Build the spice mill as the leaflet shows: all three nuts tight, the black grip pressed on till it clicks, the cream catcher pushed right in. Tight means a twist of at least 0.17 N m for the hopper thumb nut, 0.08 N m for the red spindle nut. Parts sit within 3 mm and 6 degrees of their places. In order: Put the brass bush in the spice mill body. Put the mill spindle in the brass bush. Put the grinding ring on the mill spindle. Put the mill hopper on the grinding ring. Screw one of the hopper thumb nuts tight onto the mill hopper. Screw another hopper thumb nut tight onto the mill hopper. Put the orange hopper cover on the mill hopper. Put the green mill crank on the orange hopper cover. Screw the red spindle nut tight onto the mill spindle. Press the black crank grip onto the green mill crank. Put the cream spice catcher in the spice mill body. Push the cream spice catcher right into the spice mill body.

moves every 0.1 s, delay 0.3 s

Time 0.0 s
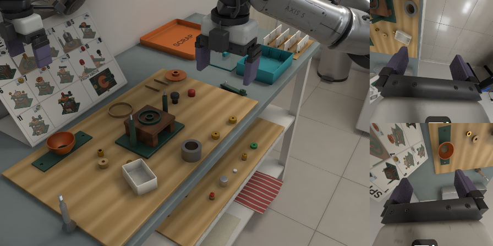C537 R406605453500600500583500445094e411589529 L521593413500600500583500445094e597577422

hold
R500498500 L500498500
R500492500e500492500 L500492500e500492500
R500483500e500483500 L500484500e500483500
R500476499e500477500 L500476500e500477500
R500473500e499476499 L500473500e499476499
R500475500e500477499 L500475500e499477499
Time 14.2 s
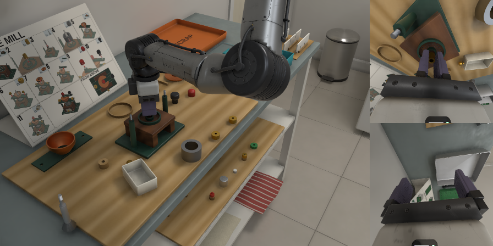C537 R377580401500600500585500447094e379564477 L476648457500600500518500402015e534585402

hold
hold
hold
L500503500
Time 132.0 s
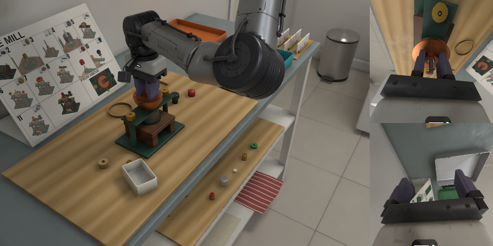C537 R377580401500600500585500447094e379563477 L476633457500600501417499556027e530580395

hold
L500500500
hold
hold
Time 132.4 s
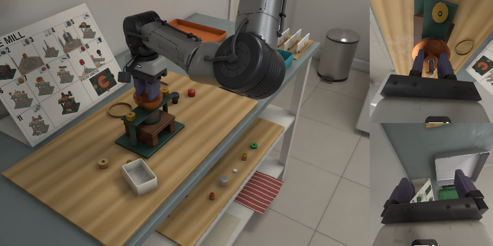C537 R377580401500600500585500447094e379563477 L476633457500600501417500556036e530580395

L500495500
L500485500
L503475502499501500500
L507469506499502500500
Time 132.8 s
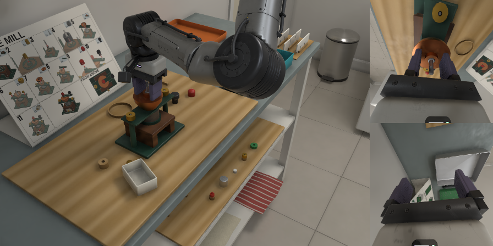C537 R377580401500600500585500447094e379563477 L476633457500600501417500556042e530580395

L516471512498503500500
L526478519497503500500
L535488526497504500500
L539498531497505500500
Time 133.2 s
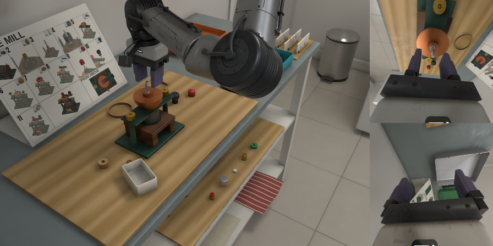C537 R377580401500600500585500447094e379563477 L479621459499600499419500558042e528578394

L541506532497505501500
L541511531496505501500
L541515530496506501500
L540517530496506501500
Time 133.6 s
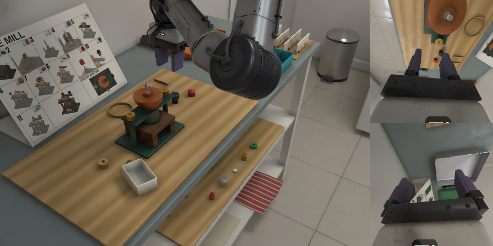C537 R377580401500600500585500447094e379563477 L493618470499600495422502563042e528582398

L539519529496506501500
L539521529496506501500
L538523529496506501500e524518530
L537524529496506501500e541518533
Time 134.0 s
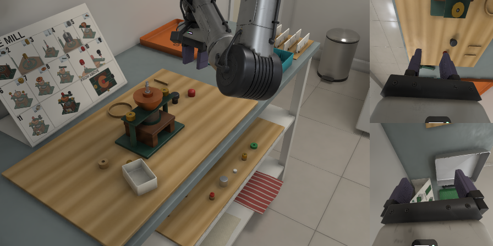C537 R377580401500600500585500447094e379563477 L510625483496599489428505569042e532589408

L538525528496506501500e552515534
L537526527497505501500e555510533
L536527527497505501500e554504532
L535529526497505501500e552500532
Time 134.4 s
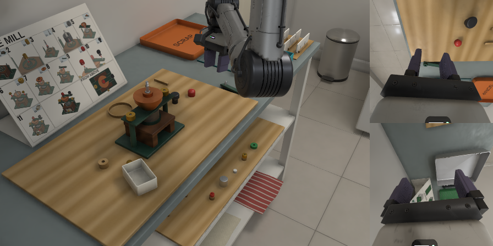C537 R377580401500600500585500447094e379563477 L528636496492598483435508575042e548598425

L532530524498505502500e546497530
L528530520498504502500e539495527
L519527514e529494522
L509524507499501500500e520495515
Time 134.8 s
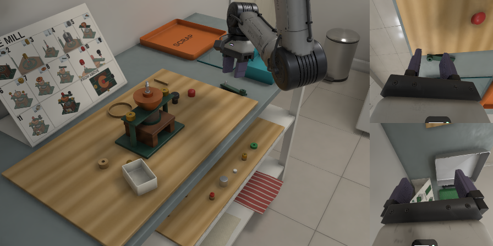C537 R377580401500600500585500447094e379563477 L541647506490597479439511579042e564599435

L502517501e512497508
hold
L500501500
hold
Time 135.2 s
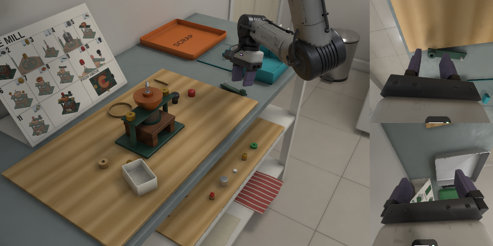C537 R377580401500600500585500447094e379563477 L547658511488597477442512580042e578597446

hold
L500507500501498502500e507497502
L501514500502495504500e513495505
L502518500502496504500e510497505
L501517501501497503500e502500504
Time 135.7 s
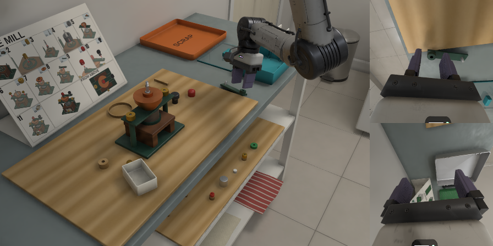C537 R377580401500600500585500447094e379563477 L547659511488597478442511580042e579597446

L499511500
hold
hold
hold
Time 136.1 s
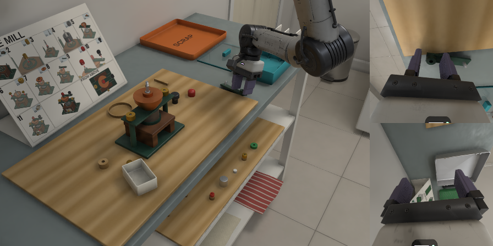C537 R377580401500600500585500447094e379564477 L548665511485597479437507577042e582596448

L500500500500500500471
hold
hold
hold
hold
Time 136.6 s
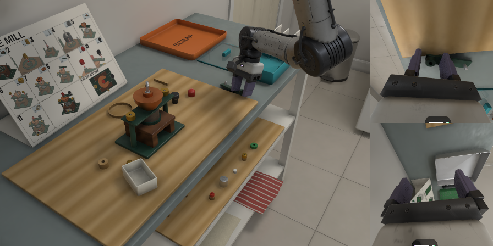C537 R377580401500600500585500447094e379563477 L548666511484597479437507577042e581596448

hold
hold
hold
L500499500
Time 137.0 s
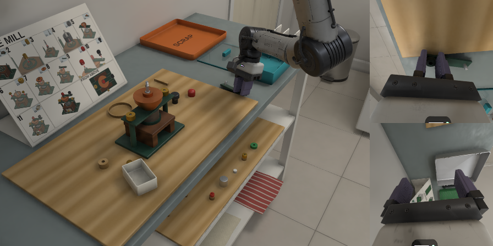C537 R377580401500600500585500447094e379563477 L548666511484597479437507577021e581596448

L500492500
L500485500
L500481500
L500482500
L500489500
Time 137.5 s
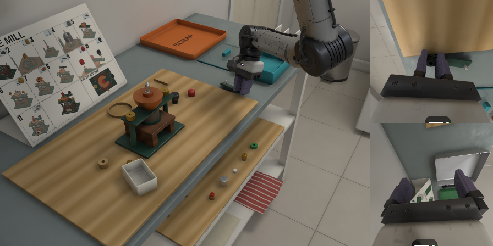C537 R377580401500600500585500447094e379564477 L547664511484597479436507577021e582596448

hold
hold
L495492497501503500500
L489483493501506499500
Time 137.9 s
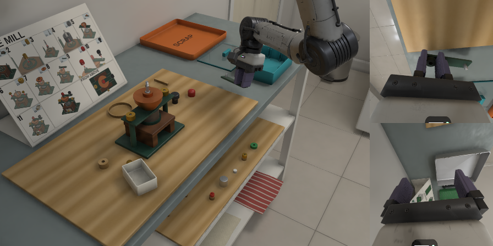C537 R377580401500600500585500447094e379563477 L548658511485597479437507577021e584595447

L480476485502509498500e503496486
L471472479502513498500e500496482
L466471476502516498500
L463473475502517498500
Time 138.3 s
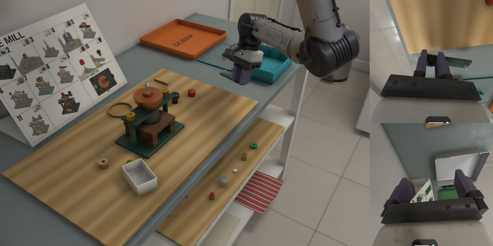C537 R377580401500600500585500447094e379563477 L543652508484597482443506582021e584594443

L463476475502518497500
L465477475502519497500
L466479476502519497500
L468480477502518496500
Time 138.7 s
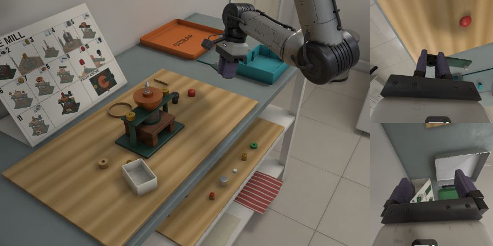C537 R377580401500600500585500447094e379563477 L530642499484598488462505592021e580594435

L468481478501518496500
L468481478501518496500
L468482477501518496500e460494472
L467482476501518496500e455490469
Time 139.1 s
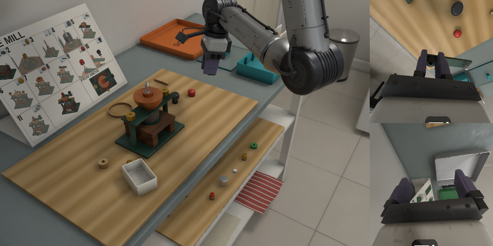C537 R377580401500600500585500447094e379563477 L516633489487599495489503599021e568595424

L466482475500518496500e455487470
L465481475500518496500e459485473
L464482474500519496500e460481473
L462482472500519496500e450469465
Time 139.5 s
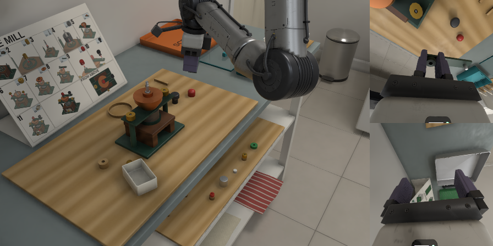C537 R377580401500600500585500447094e379563478 L501624478493600499519502598021e547591409

L460484471500517497500e441455459
L461486471499515497500e447452463
L468492475499511497500
L476499482500508498500
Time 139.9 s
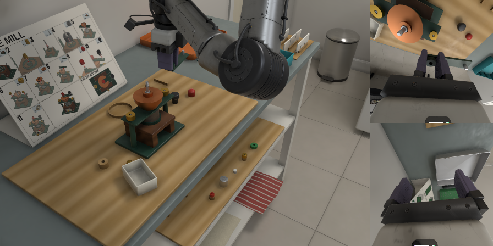C537 R377580401500600500585500447094e379563478 L487617468497600500542501591021e532584400

L487508490500505499500
L495513496
L499510500
hold
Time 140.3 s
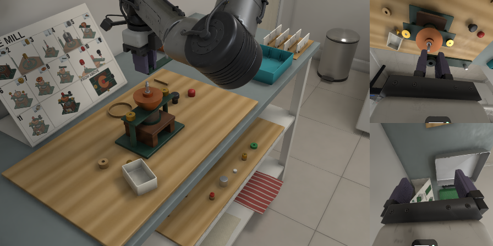C537 R377580401500600500585500447094e379563477 L475615458501600499555500583021e517569389

hold
hold
L500502500
L500505500
L500506500
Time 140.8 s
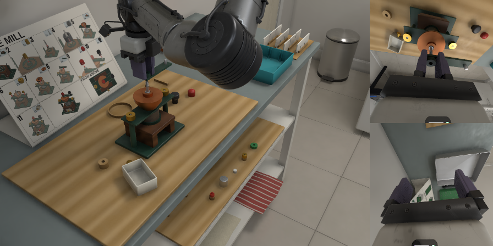C537 R377580401500600500585500447094e379563477 L474619458501600499556500583021e517569389

L500506500
L500506500
L500505500
L500503500
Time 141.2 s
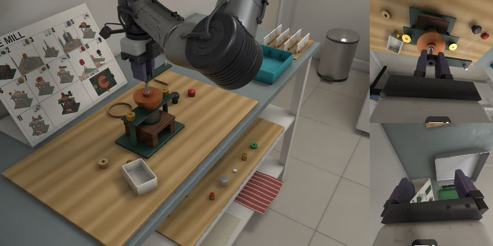C537 R377580401500600500585500447094e379563477 L474621458501600499556500583021e517570389

hold
hold
hold
L500506500
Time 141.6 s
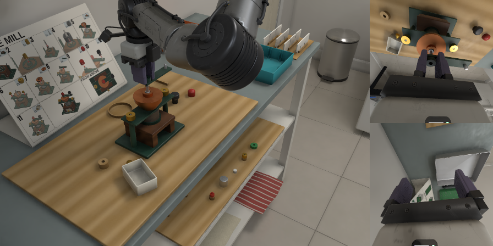C537 R377580401500600500585500447094e379563477 L474622458501600499556500583021e518570390

L500512500
L501516500
L500514500
L500509500
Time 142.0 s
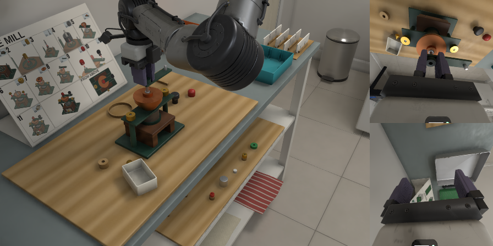C537 R377580401500600500585500447094e379563477 L474624458501600499556500583021e518570390

hold
hold
L500501500500500500522
hold
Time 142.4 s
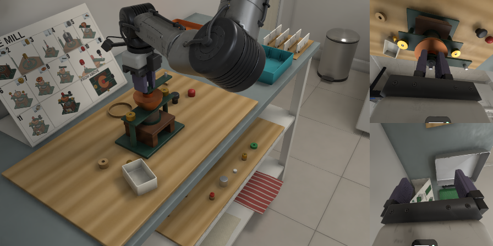C537 R377580401500600500585500447094e379563477 L474629458501600499556500583021e519572391

hold
hold
hold
hold
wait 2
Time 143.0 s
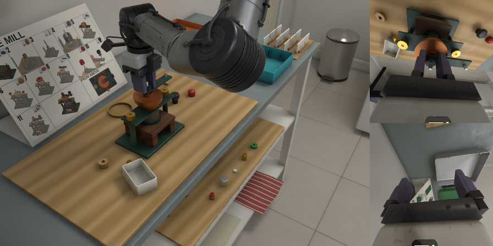C537 R377580401500600500585500447094e379563477 L474629458501600499556500583031e519572391

L500498500
L501490500
L501482501
L504477507500498500500
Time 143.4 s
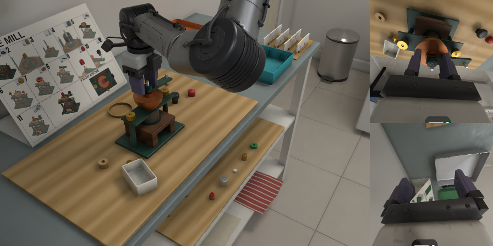C537 R377580401500600500585500447094e379563477 L474629458501600499556500583043e519572391

L508477515500496500500e497505505
L516483527501494500500e498514514
L522491537500493500500e498523523
L526499542500492500500
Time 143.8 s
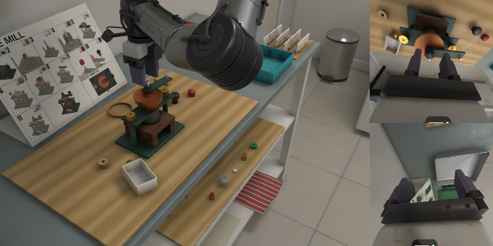C537 R377580401500600500585500447094e379563477 L476620461501600499554500584043e517571391

L526505544500491500500
L526512543500490500500
L526517543500489500500
L525521541500489500500e515528538
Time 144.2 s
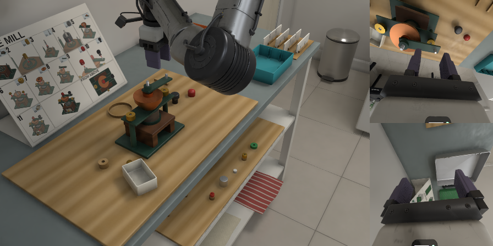C537 R377580401500600500585500447094e379563477 L486619477501600500544500590043e517582403

L524524539500490500500e519525537
L523529537500490500500
L520533534500490501500
L518538529501490500500
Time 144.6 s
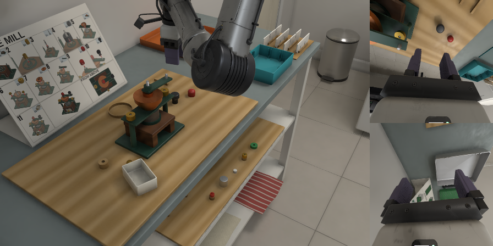C537 R377580401500600500585500447094e379563477 L495626493501600500531500595043e520591415

L515542524501491500500
L511545517500492500500
L507544512500494501500
L504535505
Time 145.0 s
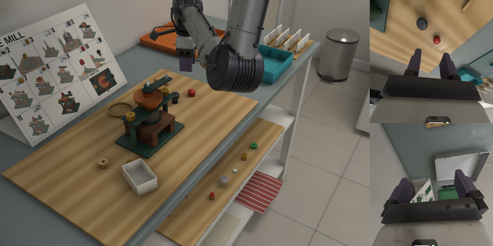C537 R377580401500600500585500447094e379563477 L503641507500600500516500599043e528598428

L502524501501498500500
L500512499
L499504500
hold
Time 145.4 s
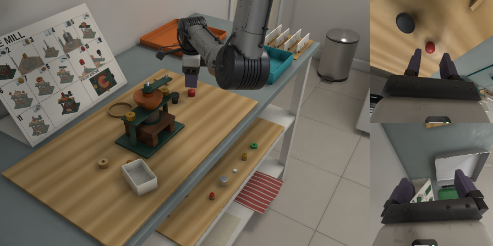C537 R377580401500600500585500447094e379563477 L506658511500600500509500600043e533601434

hold
L500507499
L500515498e510503505
L500519498e517504508
L501516499e513503508
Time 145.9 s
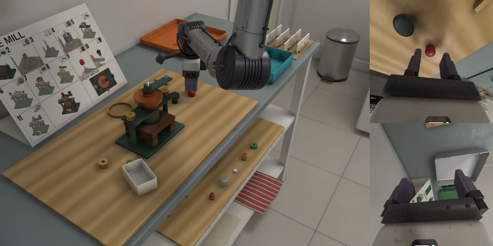C537 R377580401500600500585500447094e379563478 L506659511500600500508500600043e533601435

L500510499
hold
hold
hold
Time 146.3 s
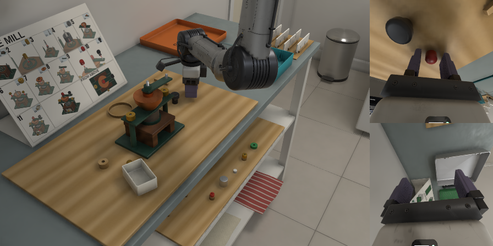C537 R377580401500600500585500447094e379563477 L506667510500600500508500600043e538602437

L500500500499500500471
L500500500
hold
hold
